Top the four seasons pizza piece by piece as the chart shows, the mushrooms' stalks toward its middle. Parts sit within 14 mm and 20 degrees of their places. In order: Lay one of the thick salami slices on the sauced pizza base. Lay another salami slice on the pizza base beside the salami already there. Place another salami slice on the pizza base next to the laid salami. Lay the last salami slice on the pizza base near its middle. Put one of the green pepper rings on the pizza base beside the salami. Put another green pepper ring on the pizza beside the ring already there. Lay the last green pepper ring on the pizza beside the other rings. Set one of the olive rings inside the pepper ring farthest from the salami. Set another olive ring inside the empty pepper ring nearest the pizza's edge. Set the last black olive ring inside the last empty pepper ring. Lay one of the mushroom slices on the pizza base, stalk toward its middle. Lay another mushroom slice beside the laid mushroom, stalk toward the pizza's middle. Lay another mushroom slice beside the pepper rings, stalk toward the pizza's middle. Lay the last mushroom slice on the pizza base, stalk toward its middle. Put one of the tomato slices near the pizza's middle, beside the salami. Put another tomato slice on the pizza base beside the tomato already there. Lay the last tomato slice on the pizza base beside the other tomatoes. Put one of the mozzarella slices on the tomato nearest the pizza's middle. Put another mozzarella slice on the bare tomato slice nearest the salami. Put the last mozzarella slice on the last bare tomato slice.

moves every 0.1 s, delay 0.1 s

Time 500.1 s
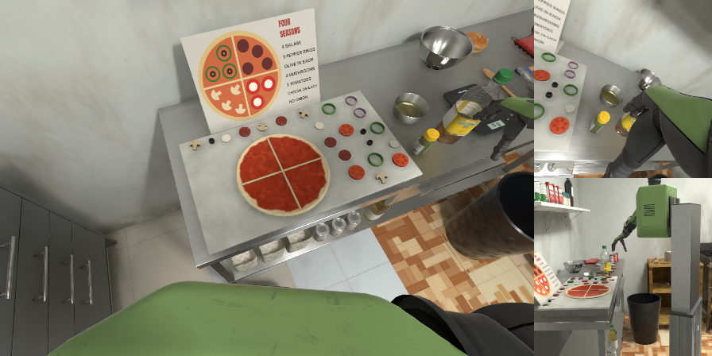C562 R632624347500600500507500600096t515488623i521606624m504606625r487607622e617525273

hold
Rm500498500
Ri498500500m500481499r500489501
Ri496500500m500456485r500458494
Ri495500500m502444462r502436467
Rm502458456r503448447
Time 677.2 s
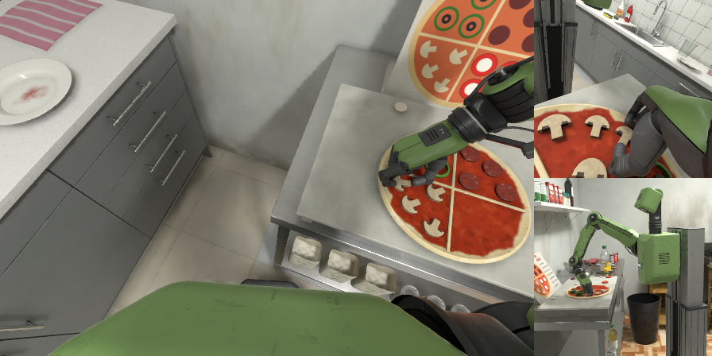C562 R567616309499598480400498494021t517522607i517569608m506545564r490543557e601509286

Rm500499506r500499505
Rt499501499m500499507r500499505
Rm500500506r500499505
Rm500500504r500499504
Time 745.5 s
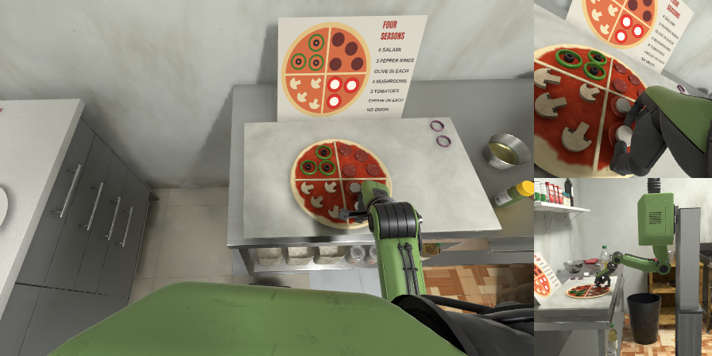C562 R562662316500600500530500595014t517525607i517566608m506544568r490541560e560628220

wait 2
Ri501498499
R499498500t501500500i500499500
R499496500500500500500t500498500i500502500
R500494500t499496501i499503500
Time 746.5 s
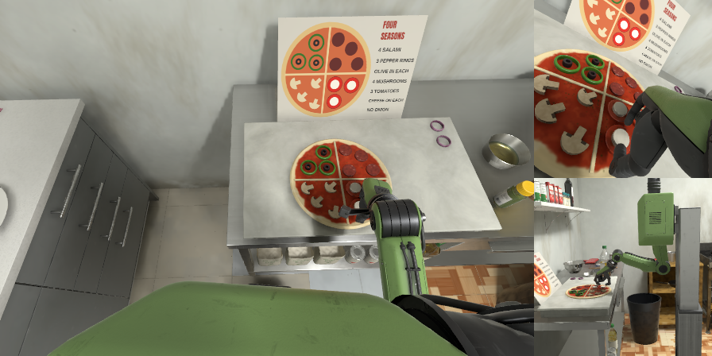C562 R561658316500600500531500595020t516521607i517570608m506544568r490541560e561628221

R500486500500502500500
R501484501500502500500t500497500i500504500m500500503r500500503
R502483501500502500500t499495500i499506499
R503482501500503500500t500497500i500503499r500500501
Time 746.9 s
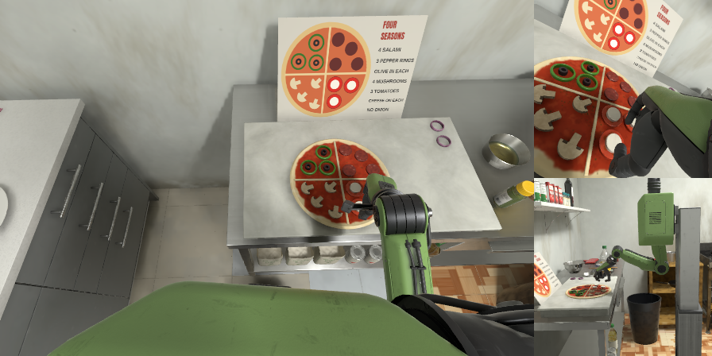C562 R562651316500600501534500594023t517521606i516573608m506544573r490540565e563628224

R505480502499505500500t499492506i499508506
R508479503499506500500t499496503i499504503
R511479506500508500500t499492509i499511513
R515480508500510500500i499504505
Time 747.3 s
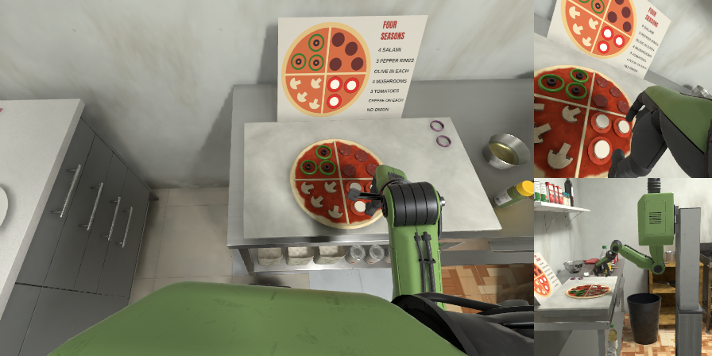C562 R564643316500600500540500592033t516514610i515581612m506543574r490540566e565628229

R520483510500512500500t500492511i500508511
R524486511500514500500t500493507i500502503
R527490511500515500500t499491507i501508506
R526492511500514499500t500496503i500503502
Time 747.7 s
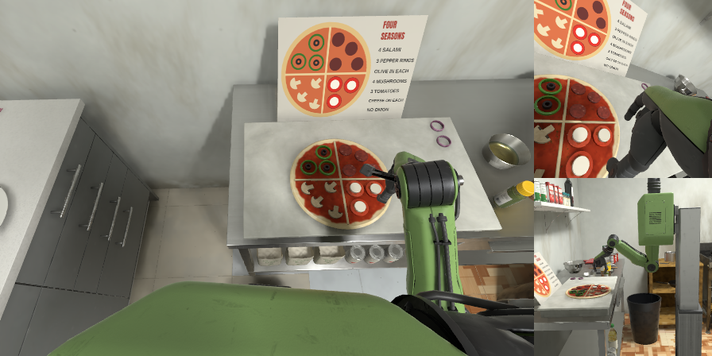C562 R574635321500600500558500581047t515504622i515589623m506543574r490540566e575625240

R525494510500513500500t501492502i500509502
R523495509500513500500t502489500i500509500
R522496509500512500500t501489499i501510499
R520497509500511500500t499492498i500506498
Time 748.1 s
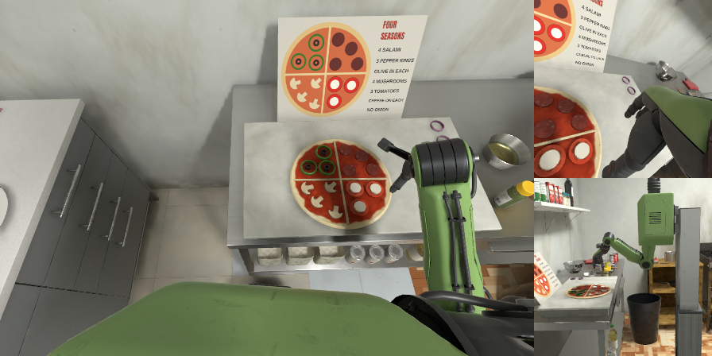C562 R584632326500600500574500568064t516493624i515601625m506543574r490540566e581622247

R519497508500509500500i500503499
R518496507500508499500
R517497506500508500500
R515498507500507500500
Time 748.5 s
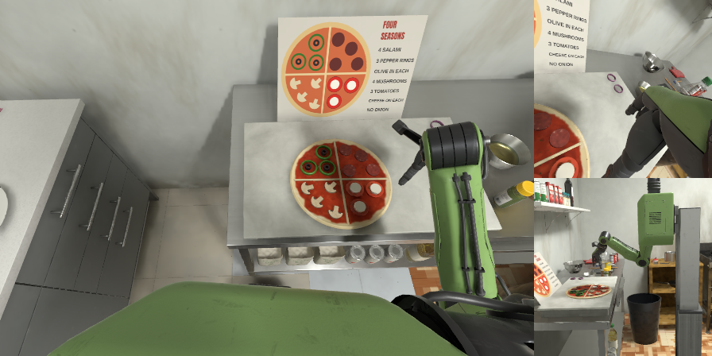C562 R591631329500600500582500558071t515488623i515604624m506543574r490540566e584620251

R514499506500506500500
R512500505500505500500
R510500504500504500500
R508499503500504500500
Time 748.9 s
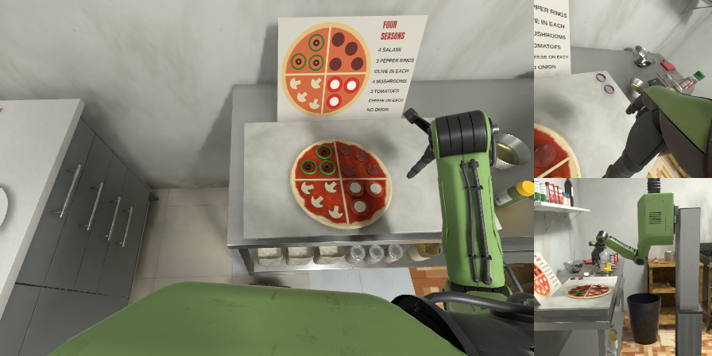C562 R598631332500600500587500549072t515488623i515605624m506543574r490540566e587617255

R505499502
hold
hold
hold
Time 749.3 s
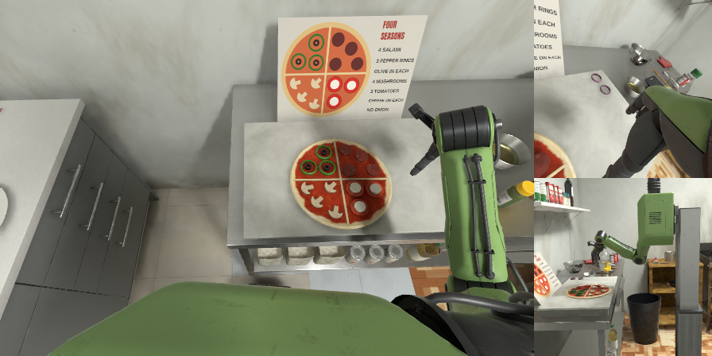C562 R600631333500600500589500546072t515488623i515605624m506543574r490540566e587617255

hold
hold
hold
R499500500
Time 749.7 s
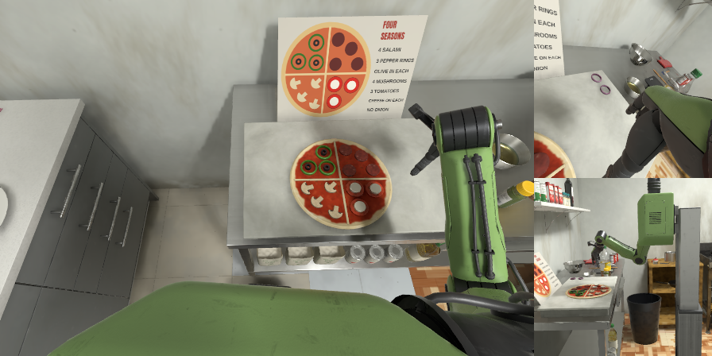C562 R600631332500600500589500546072t515488623i515605624m506543574r490540566e587617255

hold
hold
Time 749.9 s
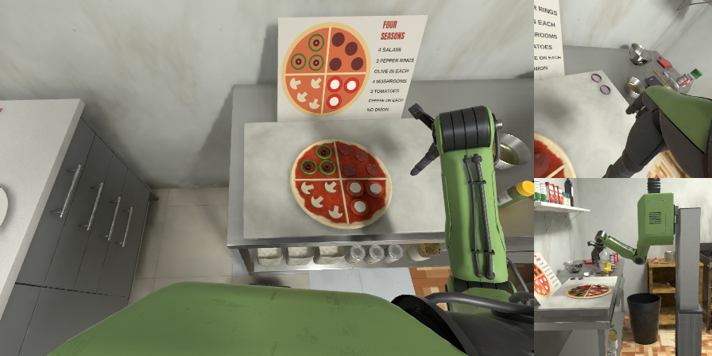C562 R600631332500600500589500546072t515488623i515605624m506543574r490540566e587617255

hold
hold
hold
hold
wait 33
done
